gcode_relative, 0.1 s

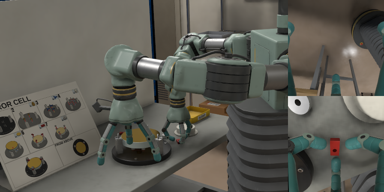R 354 -271 7, 0 1 -100, -94 35 1, 36, tips 0 -26 133, 22 13 133, -22 13 132. L 535 284 213, 0 0 -100, 0 -100 0, 142, tips 0 82 147, 71 -41 147, -71 -41 147. Base. Camera 491 1294 647, 0 -96 -27, -100 2 -6

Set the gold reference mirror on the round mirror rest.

T1 G91 G1 X8.5 Y4.7 Z18.8 A0.0 B0.0 C-1.8 S35.9
